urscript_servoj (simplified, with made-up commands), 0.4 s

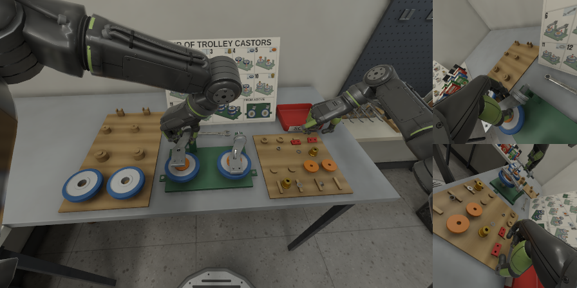R joints 70 43 -54 49 103 -96 -93, 553 -342 36, 6 2 -100, -10 100 2, 24, tips 16 20 106, 16 74 107, 6 43 75, -10 40 66, -22 39 60. L joints 119 10 -116 99 100 -101 153, 447 87 125, 0 1 -100, -27 -96 -1, 22, tips 15 -27 124, 24 -64 126, 6 -65 125, -11 -43 56, -22 -42 51. Torso joints 380. Base. Head 0 48. Camera 103 -2 489, 67 0 -75, 0 -100 0
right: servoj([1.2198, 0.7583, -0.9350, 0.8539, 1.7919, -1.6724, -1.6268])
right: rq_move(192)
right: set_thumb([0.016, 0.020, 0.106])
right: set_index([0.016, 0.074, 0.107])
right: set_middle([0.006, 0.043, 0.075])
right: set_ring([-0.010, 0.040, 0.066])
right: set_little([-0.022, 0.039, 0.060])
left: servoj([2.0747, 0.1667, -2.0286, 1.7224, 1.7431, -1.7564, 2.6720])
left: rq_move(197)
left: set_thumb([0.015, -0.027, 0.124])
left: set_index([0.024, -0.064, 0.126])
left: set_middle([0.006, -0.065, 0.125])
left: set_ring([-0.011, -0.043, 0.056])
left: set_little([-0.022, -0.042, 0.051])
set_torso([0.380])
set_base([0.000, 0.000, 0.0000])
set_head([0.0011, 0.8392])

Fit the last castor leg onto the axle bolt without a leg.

right: rq_move(191)
right: set_thumb([0.017, 0.019, 0.106])
right: set_index([0.016, 0.074, 0.108])
right: set_little([-0.021, 0.039, 0.060])
left: servoj([2.0091, 0.1506, -2.0597, 1.7307, 1.6949, -1.7156, 2.7190])
left: rq_move(236)
left: set_thumb([0.019, -0.054, 0.115])
left: set_index([0.022, -0.048, 0.121])
left: set_middle([0.005, -0.054, 0.121])
left: set_ring([-0.011, -0.044, 0.055])
left: set_little([-0.021, -0.041, 0.052])
set_base([0.000, 0.000, -0.0002])
set_head([0.0040, 0.8372])
